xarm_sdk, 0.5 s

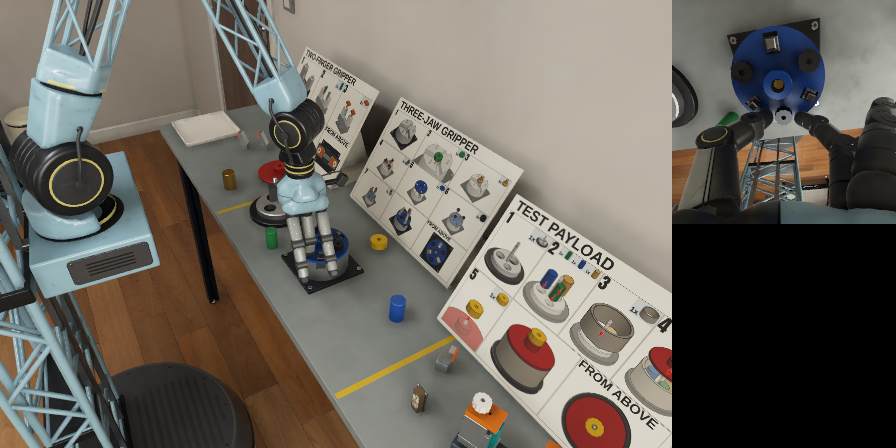R 471 -126 93, 1 0 -100, -15 -99 0, 28, tips 0 -27 176, 30 116 165, 0 25 177, -30 114 165. Camera 154 -910 784, 36 71 -61, 89 -45 0
arm.set_servo_cartesian([471.5, -126.4, 92.8, 179.8, -0.3, -8.5])
arm.set_gripper_position(158)
arm.move_thumb(0.0, -27.0, 175.5)
arm.move_index(30.3, 115.8, 164.6)
arm.move_middle(0.0, 24.6, 177.5)
arm.move_ring(-30.3, 114.1, 165.4)

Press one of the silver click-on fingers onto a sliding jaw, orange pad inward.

arm.set_servo_cartesian([472.8, -115.7, 125.2, 179.9, -0.1, -6.0])
arm.set_gripper_position(170)
arm.move_thumb(0.0, -28.0, 176.0)
arm.move_index(30.3, 124.3, 157.4)
arm.move_middle(0.0, 25.8, 178.4)
arm.move_ring(-30.3, 124.5, 157.0)
